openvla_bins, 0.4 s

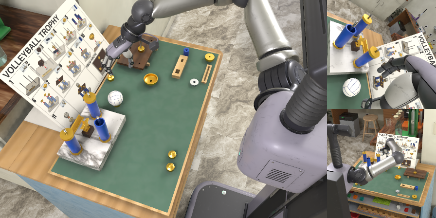R -139 -132 887, 0 56 83, -93 31 -21, 54, tips 12 6 104, 20 72 105, 5 72 105, -9 34 55. Base. Camera 866, -1 -56 -83

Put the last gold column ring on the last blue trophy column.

179 107 159 128 122 120 171 128 128 128 128 128 128 128 128 128 128 128 128 128 128 128
